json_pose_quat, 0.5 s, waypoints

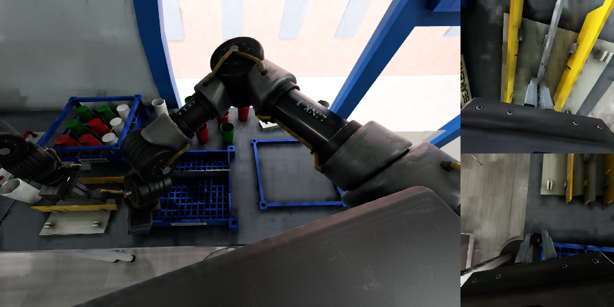R 323 201 934, 0 50 -86, 100 0 0, 19. L 496 390 880, 0 0 -100, -96 27 0, 3. Base. Head -17 54. Camera 120 -21 1450, 56 -17 -81, -29 -96 0
{"right": {"position": [0.323, 0.201, 0.934], "rotation": [0.185, -0.681, -0.684, -0.184], "gripper": 0.019}, "left": {"position": [0.496, 0.390, 0.880], "rotation": [0.001, -0.604, 0.797, 0.002], "gripper": 0.003}, "base": [0.000, 0.000, 0.000], "head": [-0.299, 0.949]}

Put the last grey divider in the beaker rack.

{"right": {"position": [0.323, 0.200, 0.940], "rotation": [0.183, -0.682, -0.685, -0.182], "gripper": 0.000}, "left": {"position": [0.497, 0.390, 0.879], "rotation": [0.001, -0.604, 0.797, 0.001], "gripper": 0.000}}
